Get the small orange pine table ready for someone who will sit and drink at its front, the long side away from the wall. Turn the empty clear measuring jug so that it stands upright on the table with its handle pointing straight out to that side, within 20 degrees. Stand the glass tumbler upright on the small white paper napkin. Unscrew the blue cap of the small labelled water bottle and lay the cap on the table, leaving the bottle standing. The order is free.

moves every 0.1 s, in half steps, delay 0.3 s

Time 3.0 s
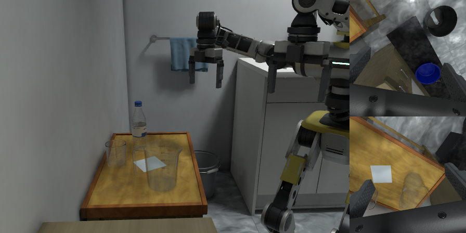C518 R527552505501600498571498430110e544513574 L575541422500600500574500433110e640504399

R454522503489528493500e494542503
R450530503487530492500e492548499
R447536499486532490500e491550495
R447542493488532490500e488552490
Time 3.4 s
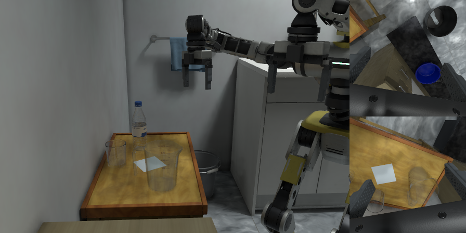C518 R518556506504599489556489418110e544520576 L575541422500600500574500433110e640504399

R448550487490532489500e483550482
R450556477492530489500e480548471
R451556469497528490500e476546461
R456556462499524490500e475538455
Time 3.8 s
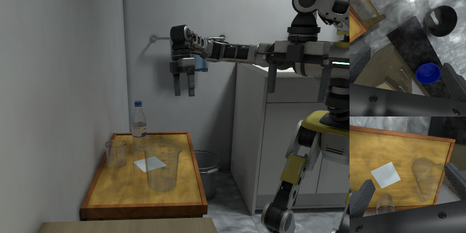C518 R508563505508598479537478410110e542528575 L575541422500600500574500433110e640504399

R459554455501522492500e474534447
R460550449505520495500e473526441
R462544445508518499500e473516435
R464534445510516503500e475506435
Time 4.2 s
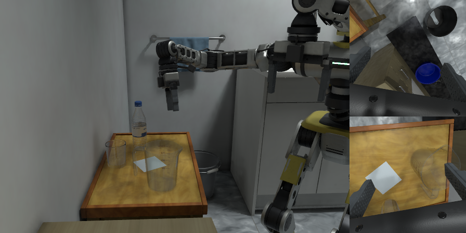C518 R498575498511596475516473405110e538538567 L575541422500600500574500433110e640504399

R464524447513514506500e477494435
R464512449514512510500e479486436
R463502453514510512500e480480434
R462494459514510514500e485476439
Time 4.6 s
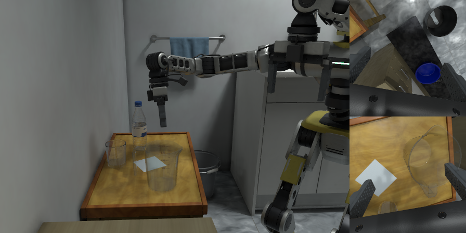C518 R489584485508598482502481402110e531542549 L575541422500600500574500433110e640505399

R463486465514510516500e491472449
R464478473513508518500e492470455
R467474479510508517500e494472460
R469474482508508515500e497476466
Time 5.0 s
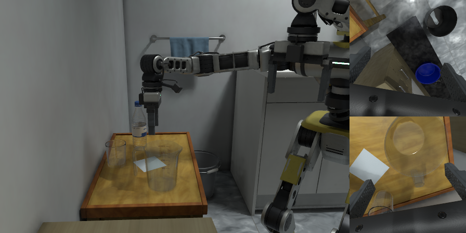C518 R481583476498600492496492400110e527537536 L575541422500600500574500433110e640504399

R474476488508506513500e501478476
R481480493506504511500e500484484
R487486496503502508500e498490488
R493494497503502504500e501492496
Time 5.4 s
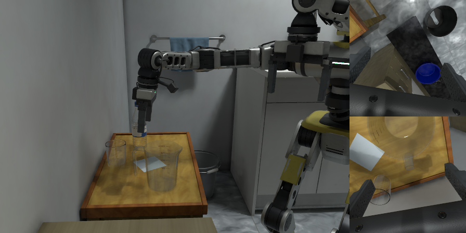C518 R475579473487599499492498400110e527532530 L575541422500600500574500433110e640504399

hold
hold
hold
R500508500500500500484
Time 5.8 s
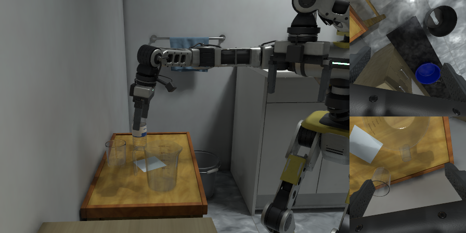C518 R472576472483598502490500401110e527530527 L575541422500600500574500433110e640505399

R498520502500500500467
R496532503
R494540501500500500484
R494546501
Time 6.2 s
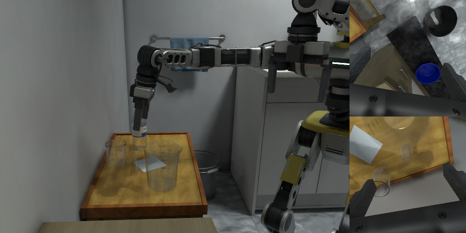C518 R472577472483598502490500401090e527530527 L575541422500600500574500433110e640505399

R494550503500500500489
R492550503
R492550501500500500496
R494550501
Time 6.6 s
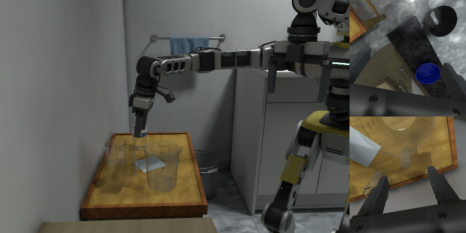C518 R471588472483598502490500401050e527534526 L575541422500600500574500433110e640505399

R494550501
R492548501
R492548501
R492546501
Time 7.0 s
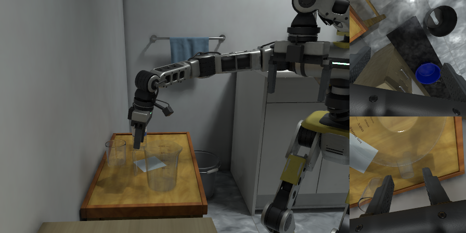C518 R470597472483599502490500401046e527537525 L575541422500600500574500433110e640505399

R494544499
R494534501
R496522501
R498510500
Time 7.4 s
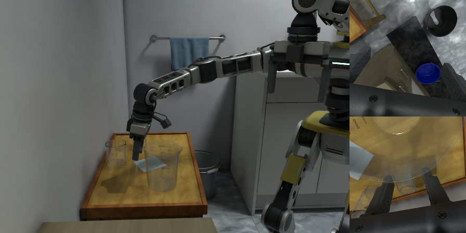C518 R468607473483599502490500401046e528541522 L575541422500600500574500433110e640505399

hold
hold
hold
R496500503500500500487
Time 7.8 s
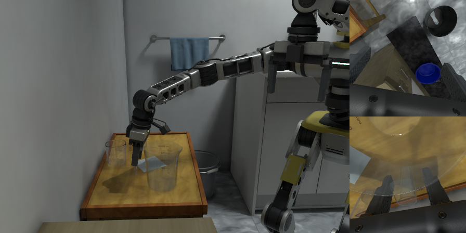C518 R468611473483598502490500401046e529544520 L575541422500600500574500433110e640505399

R495498505500500500460
R498498502498500500467
R500498500
hold
hold
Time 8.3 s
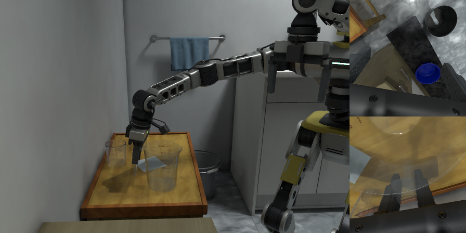C518 R467611473483598502490500401022e529544520 L574541422500600500574500433110e640505399

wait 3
R500496500
R500492500
R500488502
R500486502
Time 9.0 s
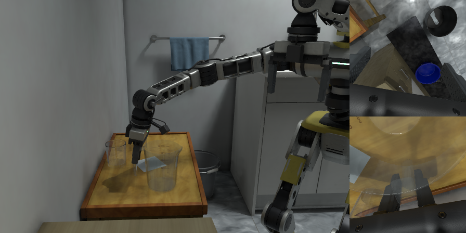C518 R467611473483598501490500401022e529544520 L575541422500600500574500433110e640505399

R500486500
R500486500500500498500
hold
hold
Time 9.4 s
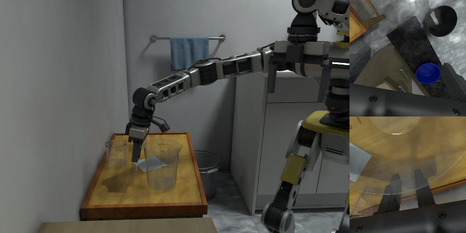C518 R467609473482598501490499401022e528543521 L575541422500600500574500433110e640505399

hold
R502500502500504500500
R503498506500510498500
R504498512502516498500
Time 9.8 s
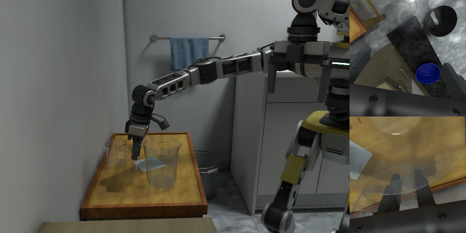C518 R467608473483599501490499401022e528542521 L574541422500600500574500433110e640505399

R502498516500520500500
R505498520500524500500
R507498523500530498500
R512498525500534498500
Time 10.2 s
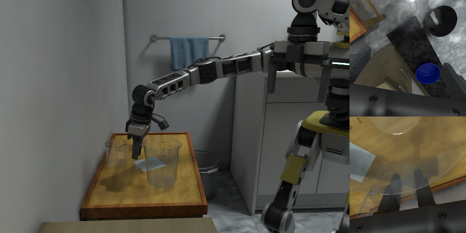C518 R467608475483599503481500402022e528542522 L574541422500600500574500433110e640505399

R514500526500536500500
R514500526500536500500
R516500526502536498500
R520500523500536498500
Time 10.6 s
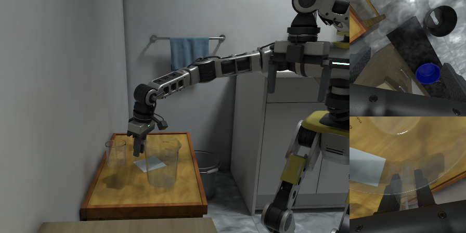C518 R469607480484599507459500409022e528542526 L575541422500600500574500433110e640505399

R521500523500538498500
R521500523500538498500
R521500521500536498500
R523500519500536500500
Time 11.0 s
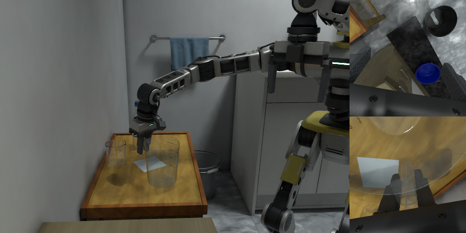C518 R473608486487599511433500426022e528542532 L575541422500600500574500433110e640505399

R523500517500538500500
R524500515500538498500
R526500514500536498500
R528498512500536500500
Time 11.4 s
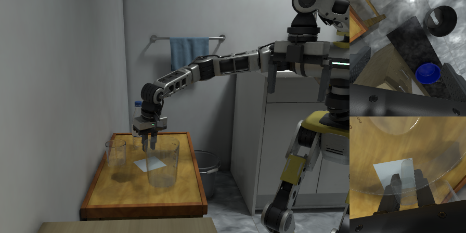C518 R477608490490598514417500444022e528542536 L575541422500600500574500433110e640505399

R529496508500536500500
R529496506500538498500
R529496504500538498500
R529498504500536500500
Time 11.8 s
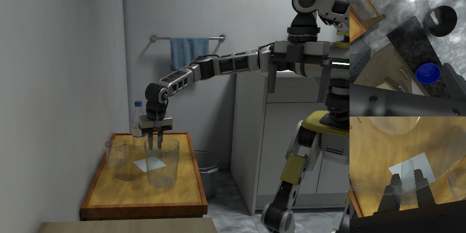C518 R483608493495598517405500469022e529542540 L575541422500600500574500433110e640505399

R531498502498536500500
R530498500498536498500
R530498498500538498500
R530500496500538500500
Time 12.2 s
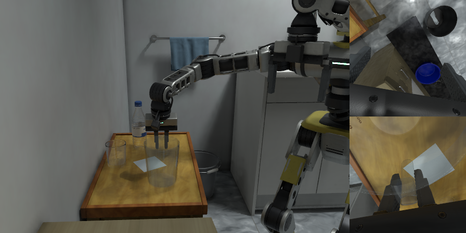C518 R490607494500598517400500499022e529542543 L575541422500600500574500433110e640505399

R529500494500536500500
R529500492500536500500
R529500490500538500500
R528500486498538500500
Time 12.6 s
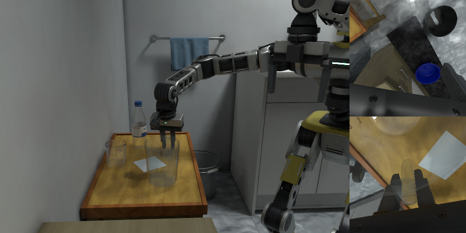C518 R496607493505598517403500524022e529542545 L575541422500600500574500433110e640505399

R526498484498536500500
R524498482500536500500
R523500480500536500500
R523500479498536500500
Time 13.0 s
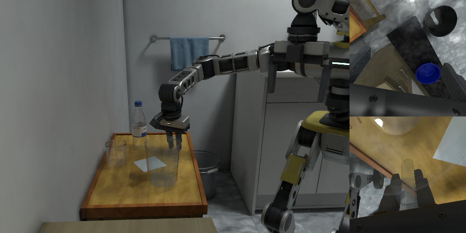C518 R502607490509598515415500553022e530542546 L575541422500600500574500433110e640505399

R521500479498536500500
R519498477500538500500
R519498475500538500500
R516500473500536500500
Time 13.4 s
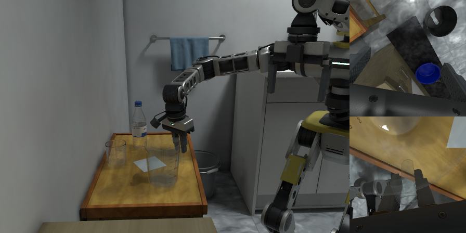C518 R507608486513598511432500574022e530543545 L575541422500600500574500433110e640505399

R514502474498536500500
R512504472498538500500
R510504472500536500500
R508504473500534500500e498502484
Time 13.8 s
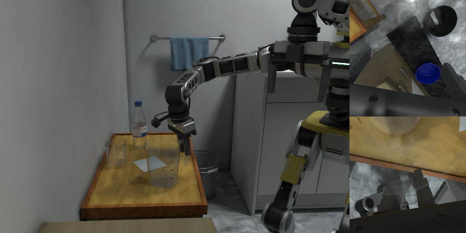C518 R511608481516598508452500588022e530544543 L575541422500600500574500433110e640505399

R507504475500532502500e498500488
R505502477500528502500e498500488
R503502481500522502500
R502502486498516500500
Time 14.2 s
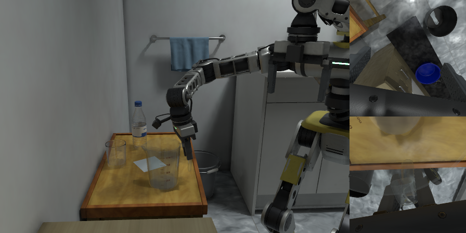C518 R513609475518598504477500597022e529546540 L574541422500600500574500433110e640504399

R501500490498512500500
hold
R500500498500502502500
hold
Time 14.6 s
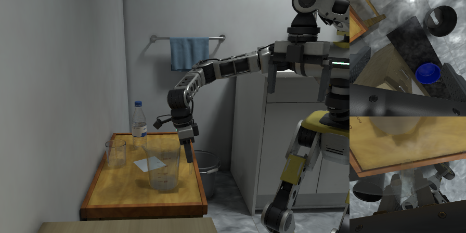C518 R514609472518598501493501600022e529546538 L575541422500600500574500433110e640504399

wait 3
R498502500
R498504500
R500504500
R500504502
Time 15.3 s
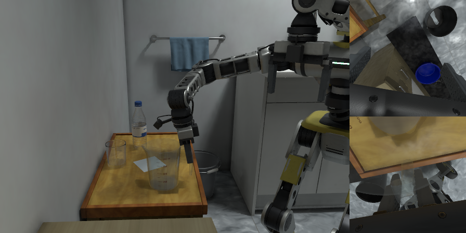C518 R514610471518598500494501600022e529546538 L575541422500600500574500433110e640504399

R500506500
R498506500
R498504500
R500502500
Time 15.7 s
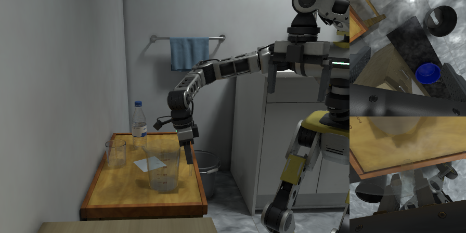C518 R513611471518598500494501600022e529546538 L575541422500600500574500433110e640504399

R500498500
hold
hold
hold
hold
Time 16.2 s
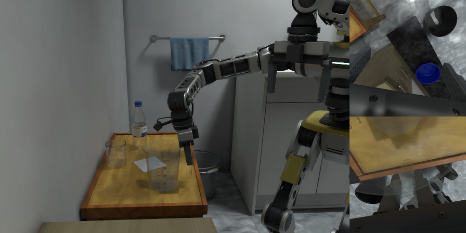C518 R513611471517598501494500600022e529547538 L574541422500600500574500433110e640504399

hold
R500500500500500500524
hold
hold
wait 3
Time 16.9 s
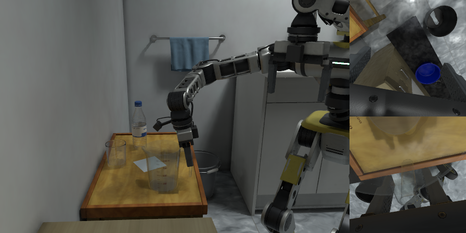C518 R513611471518598500494501600046e529547538 L575541422500600500574500433110e640504399

R500492500
R500482500
R500472500
R498466498
R498456498
R500446500
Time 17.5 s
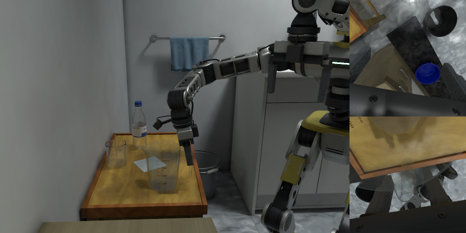C518 R513609471518598500494501600046e529546538 L575541422500600500574500433110e640504399

R500436502
R496432503
R483436510501498508500
R466446519500498516500
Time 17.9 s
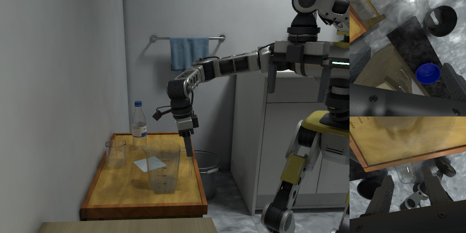C518 R513599471517598500495501600046e529542539 L575541422500600500574500433110e640504399

R452464531499498522500
R443478538497498523514
R437486541497498523500
R437490541497498523514
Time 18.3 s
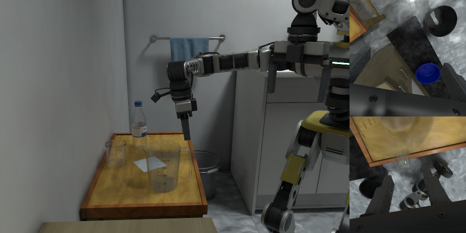C518 R509587473512599501494500600046e528538540 L575541422500600500574500433110e640504399

R437492541499498524500
R437492543499498524511
R439496541497498523500
R437502539497498523512
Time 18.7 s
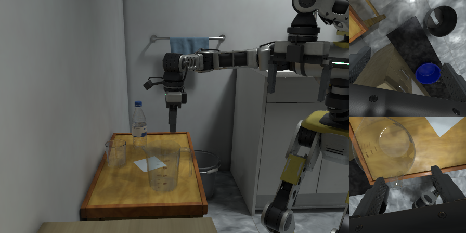C518 R495583483493600498492501600072e530535550 L575541422500600500574500433110e640504399

R435504542499498522500
R436506544499498524512
R435510542497498525500
R435514540497498523504
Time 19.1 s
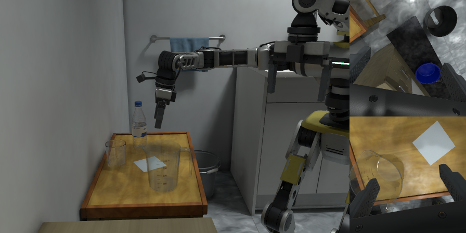C518 R483582491478597497490501600095e531535554 L575541422500600500574500433110e640504399

R437522537497498523500
R440528535497498525500
R446536530497498525500
R451544525499498522500
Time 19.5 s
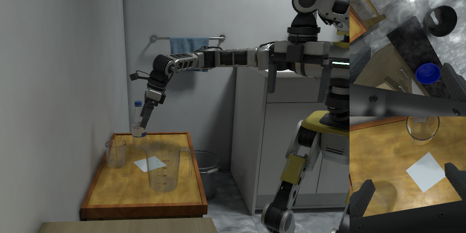C518 R467585500460592495488501599110e534535561 L575541422500600500574500433110e640504399

R460548518498498516500
R467546513499498508500
R477540509
R485534506500500502500
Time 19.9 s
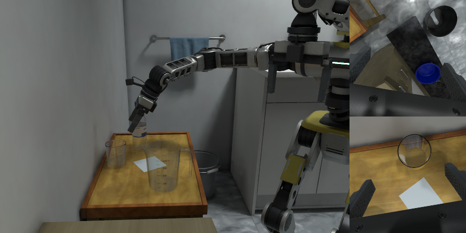C518 R456593507446584493487500599110e535537562 L575541422500600500574500433110e640504399

R490528503
R492520503
hold
R498502500
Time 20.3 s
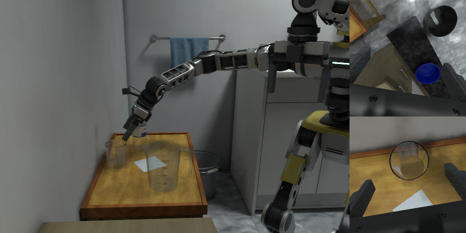C518 R451602508443582493486499599110e534540560 L575541422500600500574500433110e640504399

R500500500
hold
R500502500
R496508501
R490514499e492500485
